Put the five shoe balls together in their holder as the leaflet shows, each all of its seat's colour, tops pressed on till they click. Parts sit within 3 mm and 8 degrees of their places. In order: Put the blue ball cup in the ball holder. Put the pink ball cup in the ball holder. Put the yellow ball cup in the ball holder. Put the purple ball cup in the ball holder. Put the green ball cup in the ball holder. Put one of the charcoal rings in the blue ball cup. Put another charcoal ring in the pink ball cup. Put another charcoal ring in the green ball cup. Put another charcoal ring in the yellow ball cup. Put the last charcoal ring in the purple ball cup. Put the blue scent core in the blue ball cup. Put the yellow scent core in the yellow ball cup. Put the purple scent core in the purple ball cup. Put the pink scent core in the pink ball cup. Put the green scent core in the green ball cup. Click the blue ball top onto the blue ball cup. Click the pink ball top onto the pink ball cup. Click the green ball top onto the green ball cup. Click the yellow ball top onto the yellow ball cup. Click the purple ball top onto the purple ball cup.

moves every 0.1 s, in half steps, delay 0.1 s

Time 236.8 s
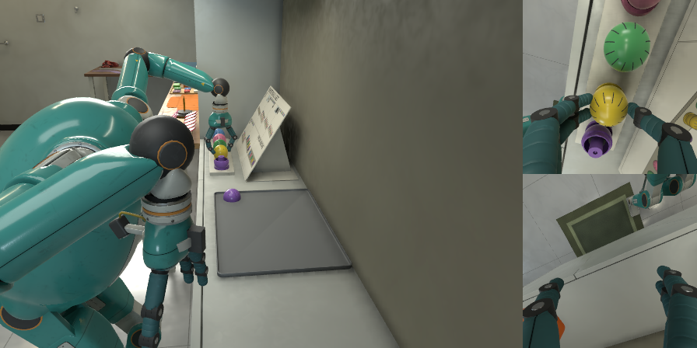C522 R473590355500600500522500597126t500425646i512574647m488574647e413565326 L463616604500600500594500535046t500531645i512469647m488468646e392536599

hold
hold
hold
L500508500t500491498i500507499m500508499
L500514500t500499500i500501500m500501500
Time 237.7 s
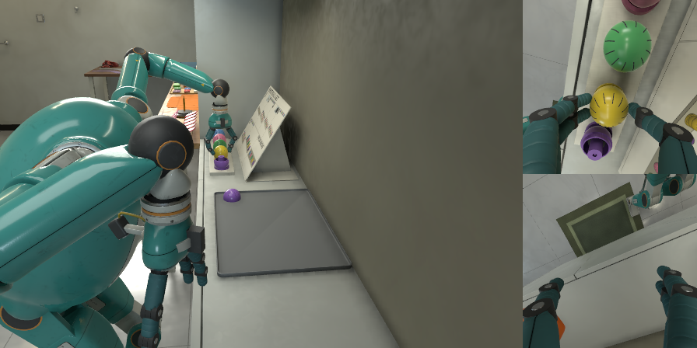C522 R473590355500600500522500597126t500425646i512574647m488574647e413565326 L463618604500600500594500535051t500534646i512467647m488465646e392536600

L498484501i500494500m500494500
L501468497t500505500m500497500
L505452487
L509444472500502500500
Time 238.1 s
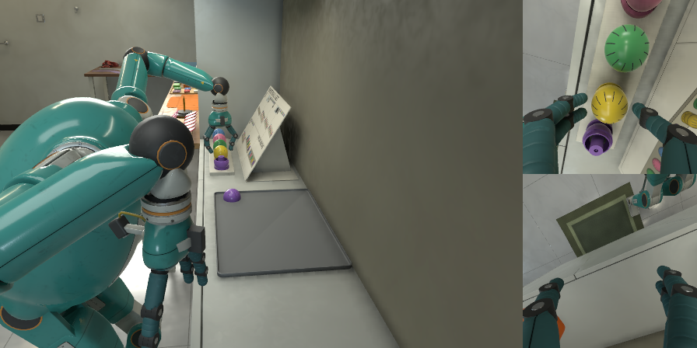C522 R473590355500600500522500597126t500425646i512574647m488574647e413565326 L463613603500600500594500535064t500541646i512461647m488460647e391535599

L512460440500504500500e503508503
L515480412500506500500
L520494399500506500500
L522500395498506501500
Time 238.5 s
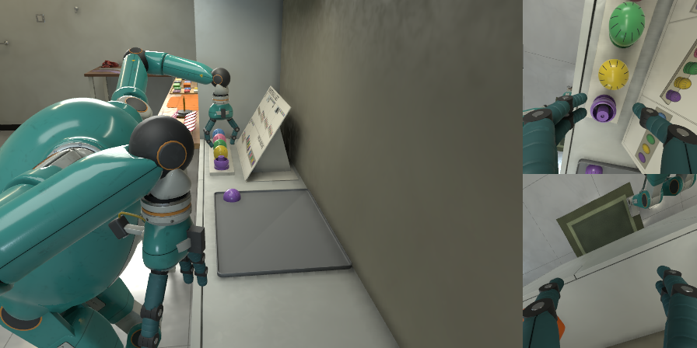C522 R473590355500600500522500597126t500425646i512574647m488574647e413565326 L466606588500600501595499531064t500541646i512460647m488460647e394537600

L522504400498506501500
L519504403500506500500
L520502399500506500500
L522498393498506501500
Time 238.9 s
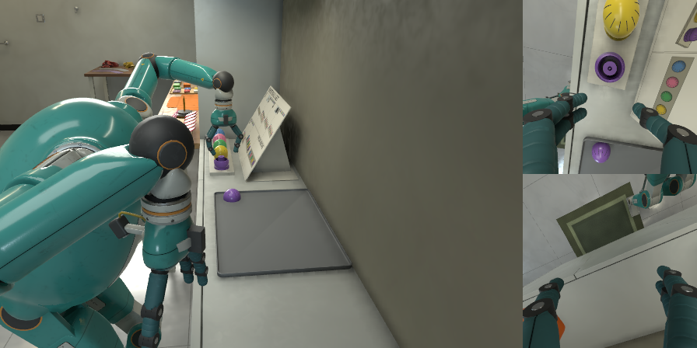C522 R473590355500600500522500597126t500425646i512574647m488574647e413565326 L471606566500600501596500527064t500541646i512460647m488460647e409544603

L523496393498508501500e607538497
L523496393498508501500
L523498393500506500500
L523506397500506500500
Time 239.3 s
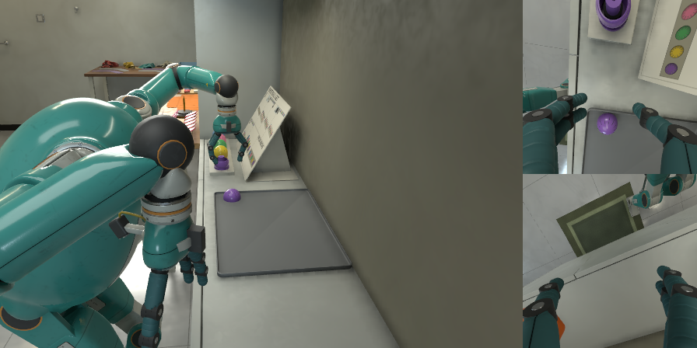C522 R473590355500600500522500597126t500425646i512574647m488574647e413565326 L476605542500600500598500522064t500541646i512460647m488460647e435552600

L522528413
L518550433498504501500
L510554460
L504544485
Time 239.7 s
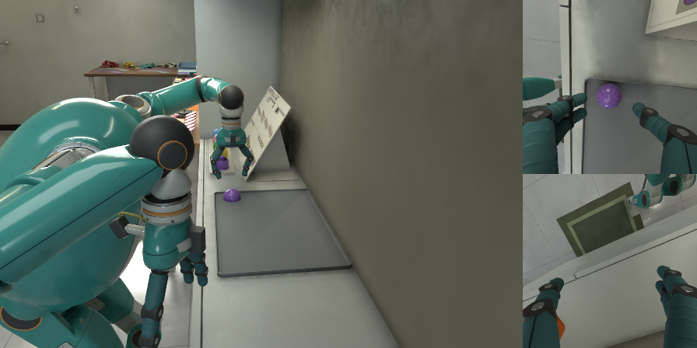C522 R473590355500600500522500597126t500425646i512574647m488574647e413565326 L480613524499600501598501518064t500541646i512460647m488460647e452561592

L501524497
hold
hold
hold
hold
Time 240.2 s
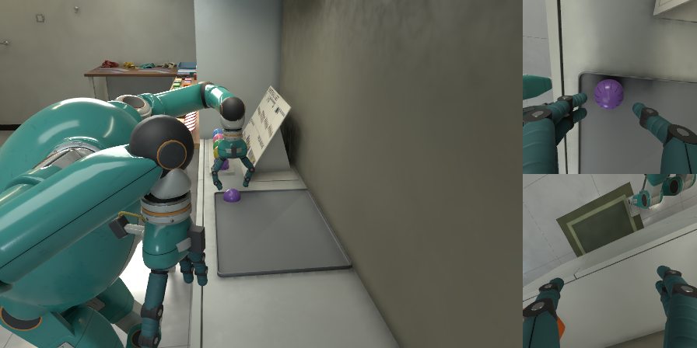C522 R473590355500600500522500597126t500425646i512574647m488574647e413565326 L480617523500600500598500518064t500541646i512460647m488460647e452562592

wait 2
L500514504
L497528508
L496534506
L498532501e497508503
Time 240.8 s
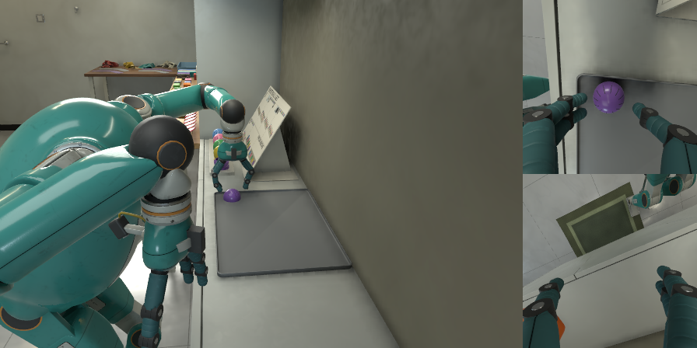C522 R473590355500600500522500597126t500425646i512574647m488574647e413565326 L480621524499600500598500518064t500541646i512460647m488460647e451565593

L499526498
L497518499
L497510499
hold
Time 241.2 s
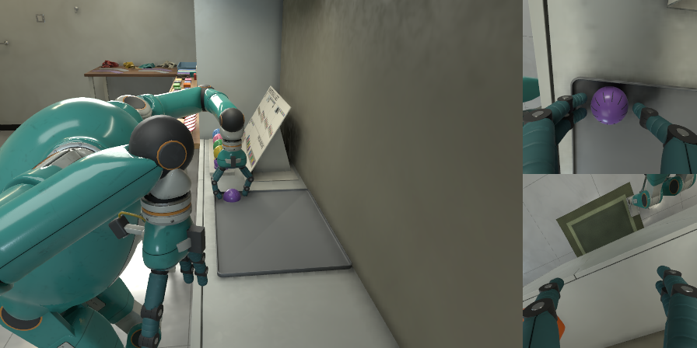C522 R473590355500600500522500597126t500425646i512574647m488574647e413565326 L480626524499600500598500518064t500541646i512460647m488460647e451566593

hold
Lt500495500i500505500m500505500
L500502500
Lt500495500i500505500m500505500
L502502499t500495500i500505500m500505500
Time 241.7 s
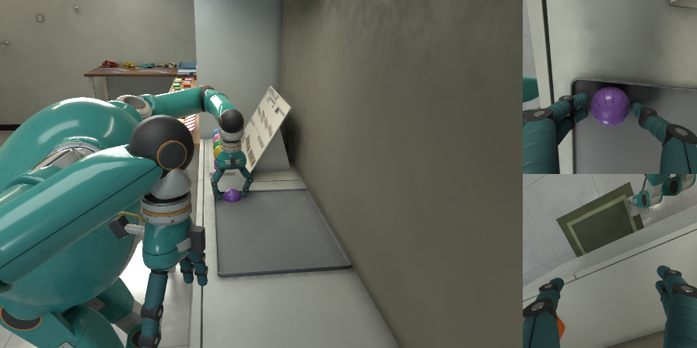C522 R473590355500600500522500597126t500425646i512574647m488574647e413565326 L479627524500600500598500518056t500537646i512464647m488463647e451566593

L502502499t500495500i500505500m500505500
L500504500t500495500i500505500m500505500
Lt500498500i500505500m500501500
L500502500t500500499i500505500
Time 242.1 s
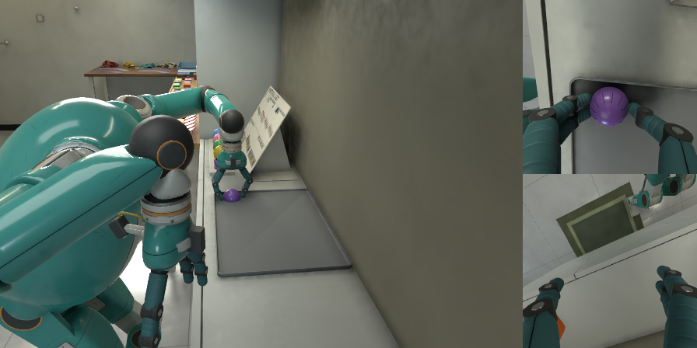C522 R473590355500600500522500597126t500425646i512574647m488574647e413565326 L480627524499600500598500518050t500534646i512468647m488467647e451566593

L500504500t500497500i500502500m500502500
Lt500490498i500506499m500507499
L501490502t500483496i500510498m500512498
L503474501t500482495i500513497m500514497
L500462500i500514497m500514497
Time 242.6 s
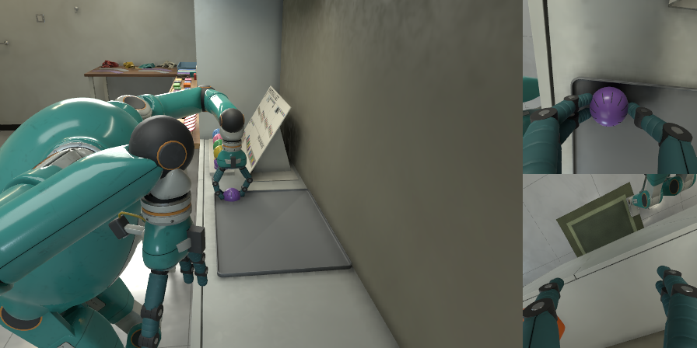C522 R473590355500600500522500597126t500425646i512574647m488574647e413565326 L480624524499600500598501518046t500532645i512469647m488468647e451565593

L498460501m500515497
L498474501
L500490500
hold
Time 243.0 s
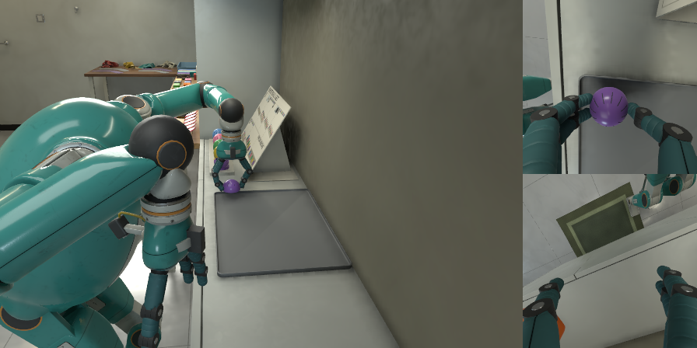C522 R473590355500600500522500597126t500425646i512574647m488574647e413565326 L480618524500600500598500518046t500532645i512469647m488468647e451562593

hold
L499478503
L497456508
L491444528
L484444551
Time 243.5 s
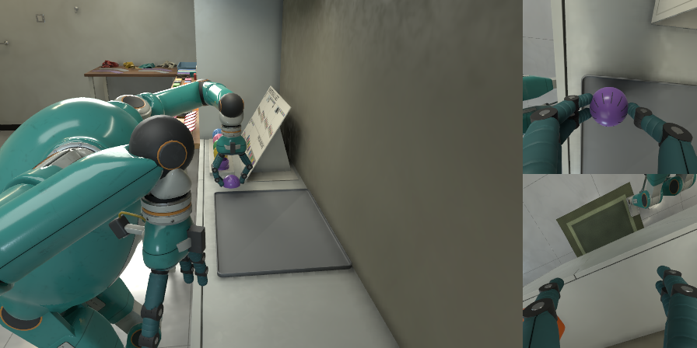C522 R473590355500600500522500597126t500425646i512574647m488574647e413565326 L479612526500600500598500518046t500532645i512469647m488468647e448558595

L481462575
L482484590
L480496595
L478500596
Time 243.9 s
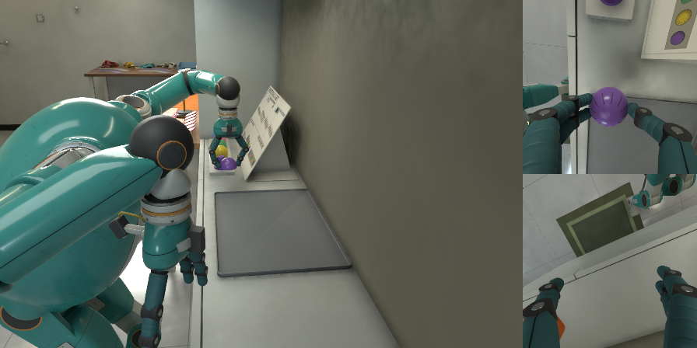C522 R473590355500600500522500597126t500425646i512574647m488574647e413565326 L475605543500600500598500518046t500532645i512469647m488468647e426550603

L478500596
L480500595
L484506589
L486512579
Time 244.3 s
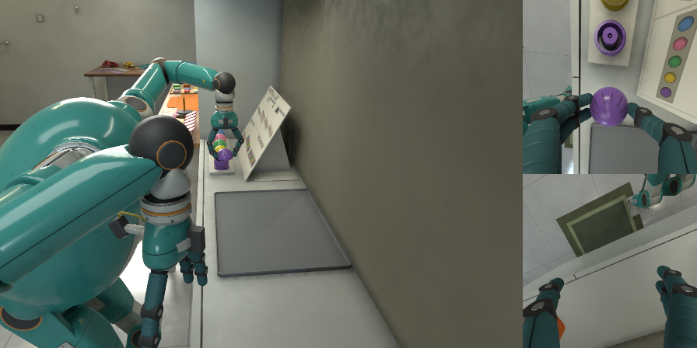C522 R473590355500600500522500597126t500425646i512574647m488574647e413565326 L470605564500600500598500518046t500532645i512469647m488468647e405542603

L488520560
L492522539
L495514518
hold
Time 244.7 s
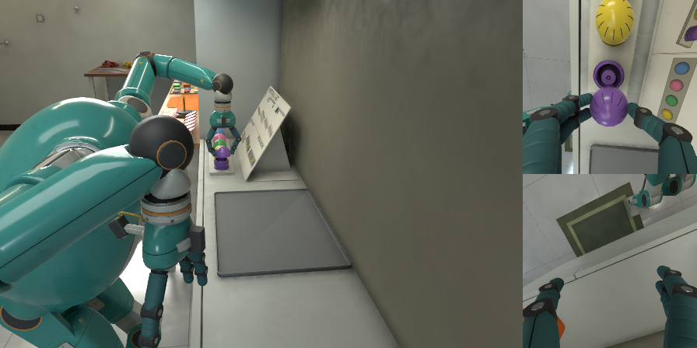C522 R473590355500600500522500597126t500425646i512574647m488574647e413565326 L468609576499600500598501518046t500532645i512469647m488468647e399538601

hold
L500500500
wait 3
L497502512
L493506527e484500499
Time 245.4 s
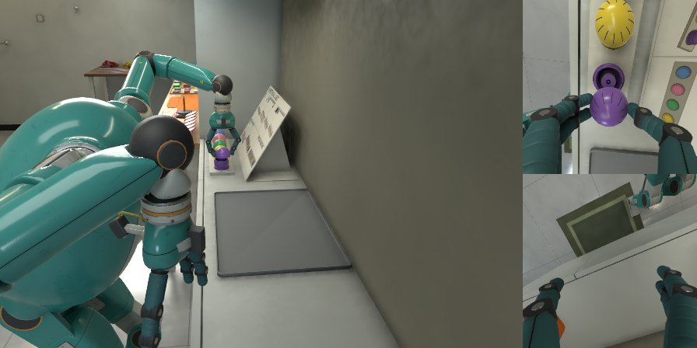C522 R473590355500600500522500597126t500425646i512574647m488574647e413565326 L468610576500600500598500518046t500532645i512469647m488468647e399538601

L491510533
L492514530
L494518520
L496518511
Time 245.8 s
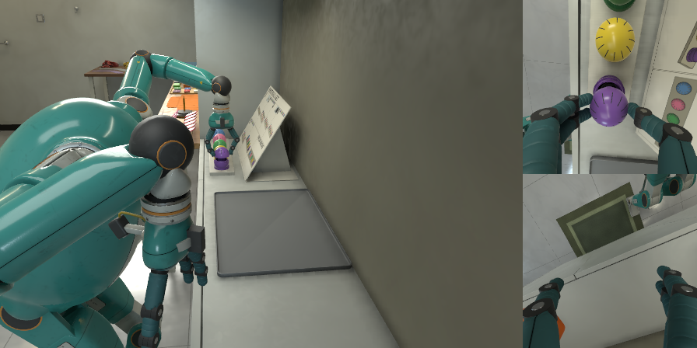C522 R473590355500600500522500597126t500425646i512574647m488574647e413565326 L466612583499600500598501518046t500532645i512469647m488468647e396538601

L497516503
L498514501
L500514500
L500514500
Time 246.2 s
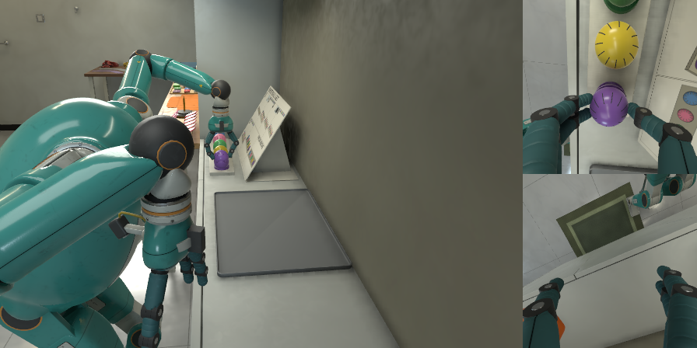C522 R473590355500600500522500597126t500425646i512574647m488574647e413565326 L466616584500600500598500518046t500531645i512469647m488468647e396538601

L500512500
L500508500
L499508498
hold
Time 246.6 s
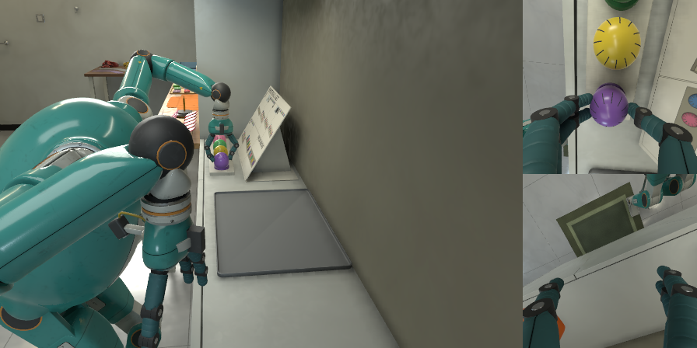C522 R473590355500600500522500597126t500425646i512574647m488574647e413565326 L466617584500600500598500518046t500532645i512469647m488468647e396538601

L497498499
L497490499
L498488501
L500492500
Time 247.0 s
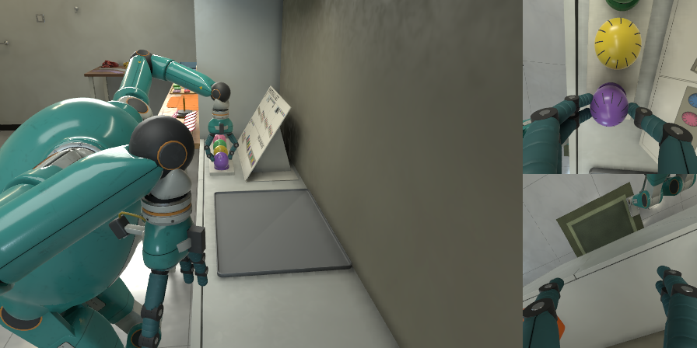C522 R473590355500600500522500597126t500425646i512574647m488574647e413565326 L465616584499600500598501518046t500532645i512469647m488468647e396537601

hold
hold
hold
L502506499t500492499i500507499m500507499
L503514501t500499500i500501500m500501500
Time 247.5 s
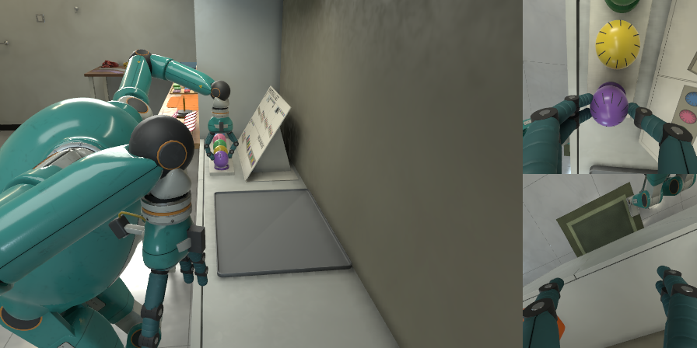C522 R473590355500600500522500597126t500425646i512574647m488574647e413565326 L465616584500600500598500518046t500532645i512469647m488468647e396538601

L501512502t500501500i500498500m500499500
L500506500t500502500i500497500m500497500
Lt500503500i500496500m500496500
L500500500t500508500i500491500m500492500
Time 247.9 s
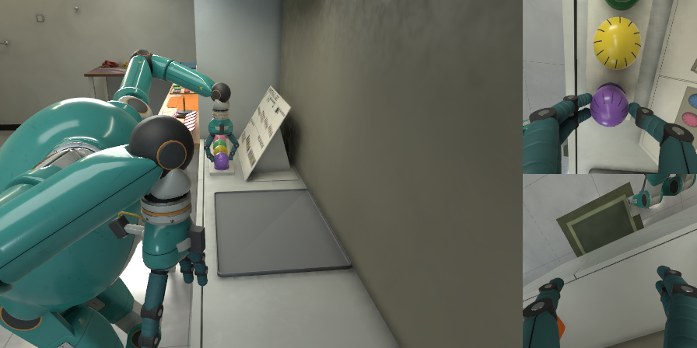C522 R473590355500600500522500597126t500425646i512574647m488574647e413565326 L466618584500600500598500518051t500534645i512467647m488466647e396538601

L498486501t500516500i500485500m500486500
L499472503t500513500
L501460502t500508500i500492500
L500452500m500497500
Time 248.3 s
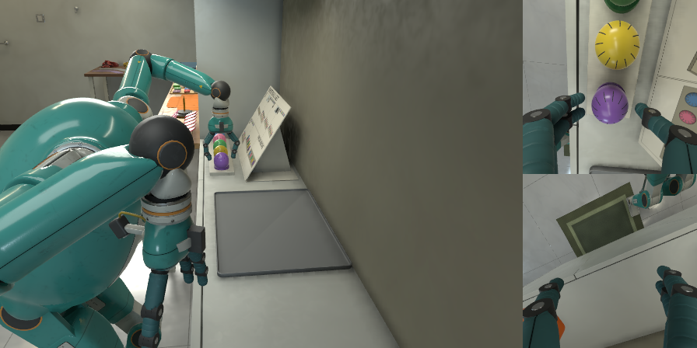C522 R473590355500600500522500597126t500425646i512574647m488574647e413565326 L466614584500600500598500518077t500548646i512454647m488454647e395537600

L493440499
L481430498
L467428495
L461434492e456488485
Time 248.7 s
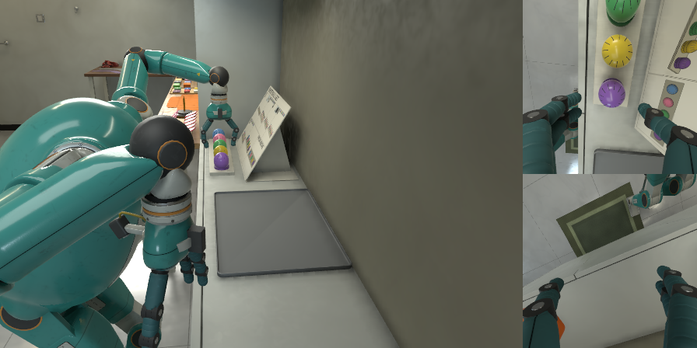C522 R473590355500600500522500597126t500425646i512574647m488574647e413565326 L463600584500600500598500518080t500549646i512452647m488452647e388534598

L466452493
L475470498
L487486500
hold
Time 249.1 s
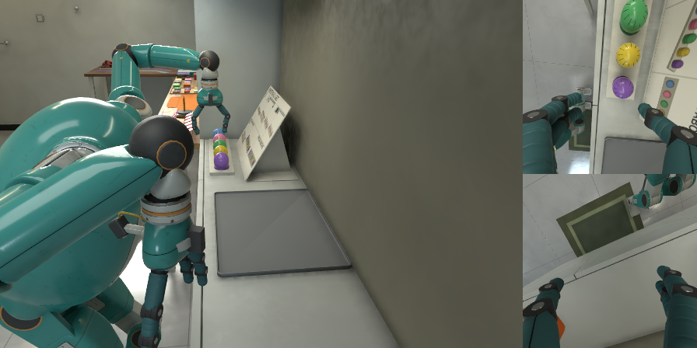C522 R473590355500600500522500597126t500425646i512574647m488574647e413565326 L456590582500600500598500518080t500549646i512452647m488452647e382532595

hold
hold
hold
hold
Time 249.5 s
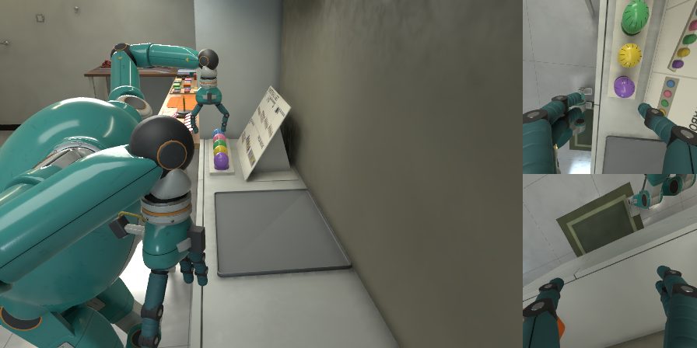C522 R473590355500600500522500597126t500425646i512574647m488574647e413565326 L456590582500600500598500518080t500549646i512452647m488452647e383532595

hold
hold
hold
hold
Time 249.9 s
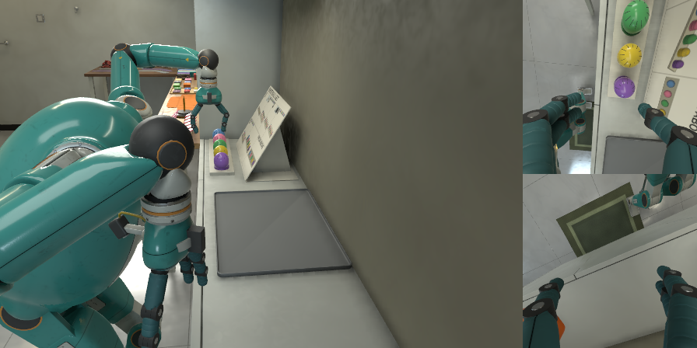C522 R473590355500600500522500597126t500425646i512574647m488574647e413565326 L456590582500600500598500518080t500549646i512452647m488452647e383532595

done
